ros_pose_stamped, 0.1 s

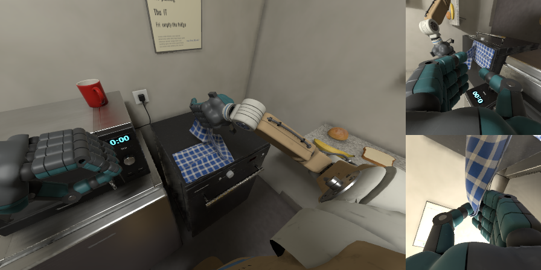R 574 -333 277, 94 4 -33, -16 92 -36, 0, tips 0 -12 180, 43 7 184, 14 7 184, -14 7 184, -43 7 184. L 391 48 310, 8 -85 -52, -10 51 -86, 26, tips 0 27 180, 43 -24 183, 14 -24 183, -14 -24 183, -43 -24 183. Head -31 39. Camera 96 -46 575, 66 -40 -63, -52 -85 0
right_pose: {position: {x: 0.5744, y: -0.3331, z: 0.2765}, orientation: {x: -0.174, y: 0.797, z: -0.102, w: 0.570}}
right_gripper: {position: 0.0000}
right_thumb: {thumb_x: 0.0000, thumb_y: -0.0123, thumb_z: 0.1801}
right_index: {index_x: 0.0427, index_y: 0.0072, index_z: 0.1837}
right_middle: {middle_x: 0.0142, middle_y: 0.0073, middle_z: 0.1837}
right_ring: {ring_x: -0.0142, ring_y: 0.0073, ring_z: 0.1837}
right_little: {little_x: -0.0427, little_y: 0.0072, little_z: 0.1836}
left_pose: {position: {x: 0.3911, y: 0.0477, z: 0.3097}, orientation: {x: -0.061, y: 0.868, z: -0.492, w: 0.011}}
left_gripper: {position: 0.0260}
left_thumb: {thumb_x: 0.0000, thumb_y: 0.0275, thumb_z: 0.1802}
left_index: {index_x: 0.0427, index_y: -0.0243, index_z: 0.1833}
left_middle: {middle_x: 0.0142, middle_y: -0.0243, middle_z: 0.1833}
left_ring: {ring_x: -0.0142, ring_y: -0.0243, ring_z: 0.1833}
left_little: {little_x: -0.0427, little_y: -0.0243, little_z: 0.1833}
head: {pan: -0.549, tilt: 0.681}

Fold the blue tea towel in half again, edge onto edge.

right_pose: {position: {x: 0.5770, y: -0.3638, z: 0.2875}, orientation: {x: -0.096, y: 0.804, z: -0.135, w: 0.571}}
right_thumb: {thumb_x: 0.0000, thumb_y: 0.0106, thumb_z: 0.1684}
right_index: {index_x: 0.0427, index_y: -0.0031, index_z: 0.1790}
right_middle: {middle_x: 0.0142, middle_y: -0.0031, middle_z: 0.1790}
right_ring: {ring_x: -0.0142, ring_y: -0.0031, ring_z: 0.1790}
right_little: {little_x: -0.0427, little_y: -0.0032, little_z: 0.1790}
left_pose: {position: {x: 0.3908, y: 0.0477, z: 0.3099}, orientation: {x: -0.061, y: 0.868, z: -0.492, w: 0.012}}
left_gripper: {position: 0.0264}
left_thumb: {thumb_x: 0.0000, thumb_y: 0.0275, thumb_z: 0.1803}
left_middle: {middle_x: 0.0142, middle_y: -0.0248, middle_z: 0.1833}
left_ring: {ring_x: -0.0142, ring_y: -0.0248, ring_z: 0.1833}
head: {pan: -0.548, tilt: 0.681}
